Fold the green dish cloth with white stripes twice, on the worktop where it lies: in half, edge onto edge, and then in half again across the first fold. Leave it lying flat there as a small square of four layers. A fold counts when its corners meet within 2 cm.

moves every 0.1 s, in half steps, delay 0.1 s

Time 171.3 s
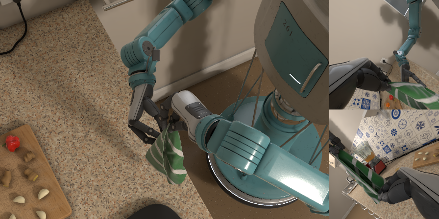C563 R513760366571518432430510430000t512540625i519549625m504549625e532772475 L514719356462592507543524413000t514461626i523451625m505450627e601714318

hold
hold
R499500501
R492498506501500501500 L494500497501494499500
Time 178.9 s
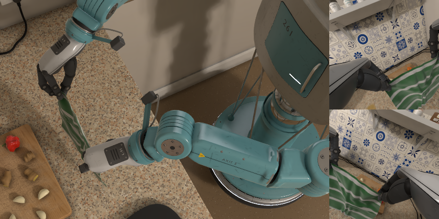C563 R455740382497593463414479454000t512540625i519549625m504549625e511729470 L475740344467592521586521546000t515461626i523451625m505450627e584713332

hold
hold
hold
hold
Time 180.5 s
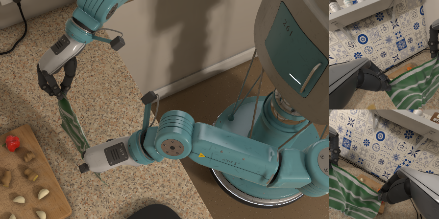C563 R455740382497593463414479454000t512540625i519549625m504549625e511729470 L475740344467592521586521546000t515461626i523451625m505450627e584713332

hold
hold
hold
hold
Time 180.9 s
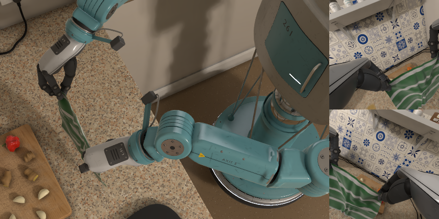C563 R455740382497593463414479454000t512540625i519549625m504549625e511729470 L475740344467592521586521546000t515461626i523451625m505450627e584713332

hold
hold
hold
hold
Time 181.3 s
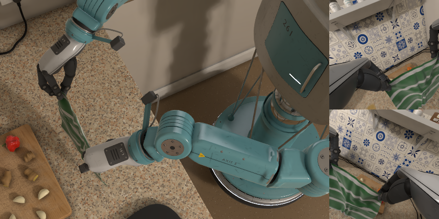C563 R455740382497593463414479454000t512540625i519549625m504549625e511729470 L475740344467592521586521546000t515461626i523451625m505450627e584713332

hold
hold
hold
hold
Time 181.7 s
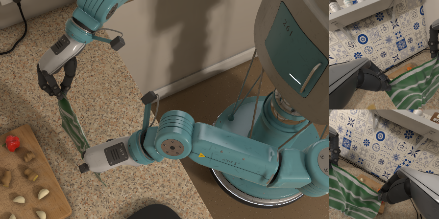C563 R455740382497593463414479454000t512540625i519549625m504549625e511729470 L475740344467592521586521546000t515461626i523451625m505450627e584713332

hold
hold
hold
hold
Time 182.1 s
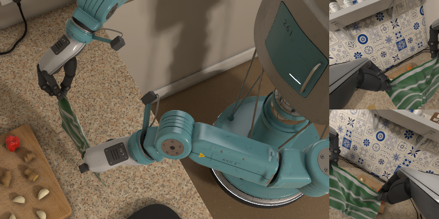C563 R455740382497593463414479454000t512540625i519549625m504549625e511729470 L475740344467592521586521546000t515461626i523451625m505450627e584713332

hold
hold
hold
hold
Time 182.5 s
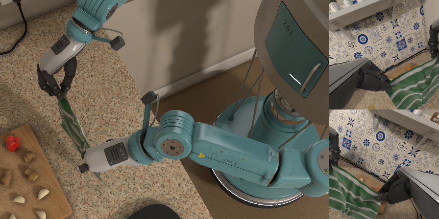C563 R455740382497593463414479454000t512540625i519549625m504549625e511729470 L475740344467592521586521546000t515461626i523451625m505450627e584713332

hold
hold
hold
hold
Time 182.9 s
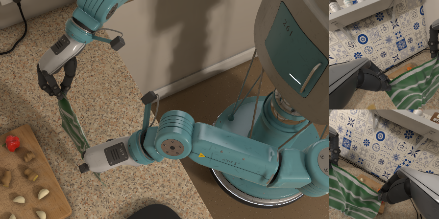C563 R455740382497593463414479454000t512540625i519549625m504549625e511729470 L475740344467592521586521546000t515461626i523451625m505450627e584713332

hold
hold
hold
hold
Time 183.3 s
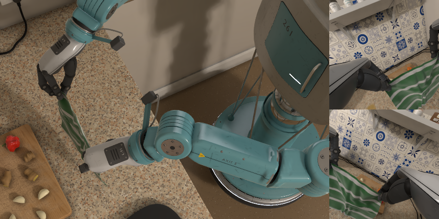C563 R455740382497593463414479454000t512540625i519549625m504549625e511729470 L475740344467592521586521546000t515461626i523451625m505450627e584713332

hold
hold
hold
hold
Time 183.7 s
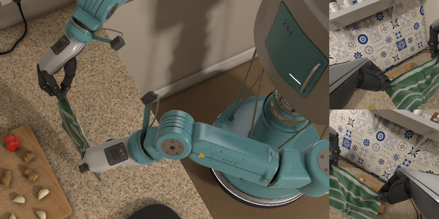C563 R455740382497593463414479454000t512540625i519549625m504549625e511729470 L475740344467592521586521546000t515461626i523451625m505450627e584713332

hold
hold
hold
hold
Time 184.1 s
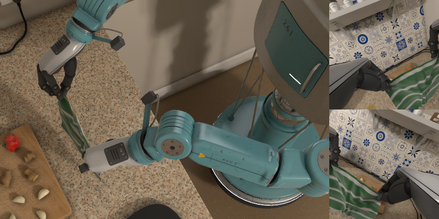C563 R455740382497593463414479454000t512540625i519549625m504549625e511729470 L475740344467592521586521546000t515461626i523451625m505450627e584713332

hold
R503500500 L503500500
R516500504 L516500504
R530500510 L531500508
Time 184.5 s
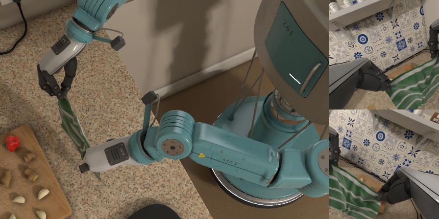C563 R456740383497593463414479454000t512540625i519549625m504549625e510730470 L476740345467592521586521546000t515461626i523451625m505450627e585713331

R547500515 L548500514501500499500
R561500521501500499500 L562500520e542494460
R575502527e497518542 L574500525
R582502531501500496500 L582502531501500496500
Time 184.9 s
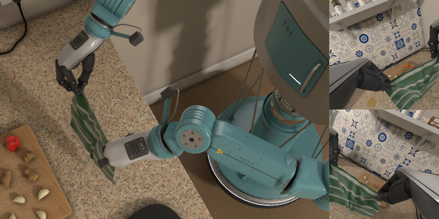C563 R468740387497593464414479454000t512540625i519549625m504549625e510735478 L489740349467592521586521546000t515461626i523451625m505450627e594712323

R585506531503500494500 L585504534503500494500
R583508532503500494500 L585506531503500494500
R581510530503500494500 L582508528503500494500
R576510528503500494500 L576510528503500494500
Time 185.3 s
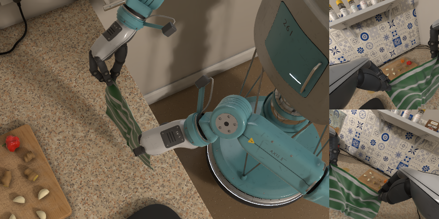C563 R486741394500593464413482454000t512540625i519549625m504549625e510739485 L506741355469592522587518547000t515461626i523451625m505450627e604713316

R567510527503500494500 L565512528503502494500e530498484
R557514525503498494500 L555514527503502494500e521496490
R542514523506498494500 L542514523503500494500e516498493
R531514517506500494500 L533514516503500494500
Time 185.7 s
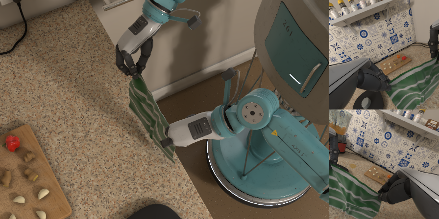C563 R498744400503594466413486454000t512540625i519549625m504549625e511742489 L518744361472593524587514547000t515461626i523451625m505450627e609713314

R520514508503500494500 L520514508503500494500
R508514503503500494500 L508514503503500494500
R494514497503500494500 L494514497501500493500
R483518492 L483518492503500494500
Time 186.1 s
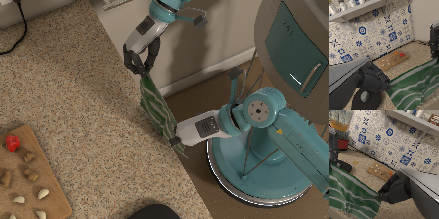C563 R500747401506595468412490454000t512540625i519549625m504549625e511743489 L520747362476594526588510547000t515461626i523451625m505450627e609714314

R472524486501500496500 L472524486503500494500
R465528482501500496500 L463528483
R458532477501500496500e499500490 L456530479501500496500
R450536476503500497500 L452536475
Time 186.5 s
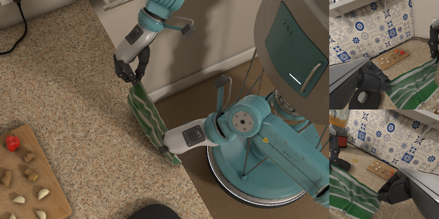C563 R493752397509595470412494453000t512540625i519549625m504549625e512744488 L514752359479594527588506547000t515461626i523451625m505450627e606717315

R446538475503500497500 L448540473503500497500
R446540472501500496500 L445542470503500497500e472512517
R445544470 L443542472
R446544472 L445540473
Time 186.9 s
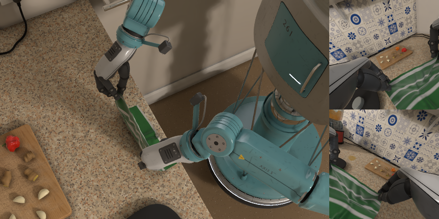C563 R482761391512595471412497453000t512540625i519549625m504549625e512744483 L502761353481594529588503547000t515461626i523451625m505450627e600720319

R449542475 L449542475
R453538476 L453538476
R459532479 L459532479
R463526483 L466528480
